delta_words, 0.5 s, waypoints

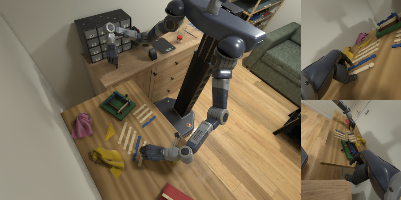R -180 771 835, 4 99 -15, 23 -16 -96, 21, tips 15 22 124, 15 72 126, 6 43 74, -10 40 66, -21 39 60. L 37 870 255, -49 87 9, 86 50 -9, 20, tips 15 -21 125, 15 -68 126, 7 -43 74, -10 -40 66, -22 -39 60. Base. Camera 904, 7 82 57, 100 -8 0

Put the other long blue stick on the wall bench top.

R right 0 close 1t500500500i500500500m500500500r500500500l500500500 L left 43 up 53 away 94 tipaway 4 ccw 20 tipright 9 close 5t500495499i500500500m500500500r500500500l500500500 B500500500
